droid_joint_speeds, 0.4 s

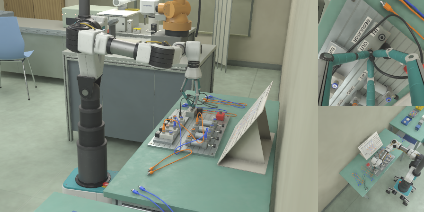R joints 87 14 -96 103 81 -84 91, 526 90 81, 3 0 -100, 100 -2 3, 8, tips 0 -10 198, 10 5 199, -9 5 199. Torso joints 344. Base. Camera 688 -1800 787, -16 92 -36, 98 19 3

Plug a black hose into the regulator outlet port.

[0.00, -0.01, 0.01, -0.02, 0.03, -0.02, -0.02, 1.00, 0.000, 0.000, 0.000, 0.000, 0.000, 0.000, 0.000, 0.000, 0.000, 0.000, 0.000, 0.000, 0.000]
